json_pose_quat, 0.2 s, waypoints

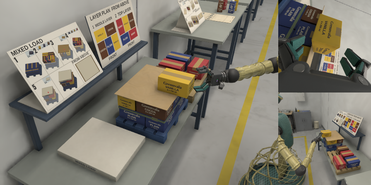R 641 190 291, 55 84 2, -1 -2 100, 112. Base. Camera 65 1311 1040, 55 -61 -56, -74 -67 0
{"arm": {"position": [0.641, 0.190, 0.291], "rotation": [0.202, 0.201, 0.671, 0.685], "gripper": 0.112}, "base": [0.000, 0.000, 0.000]}

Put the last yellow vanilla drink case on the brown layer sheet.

{"arm": {"position": [0.617, 0.219, 0.292], "rotation": [0.293, 0.328, 0.668, 0.601]}}
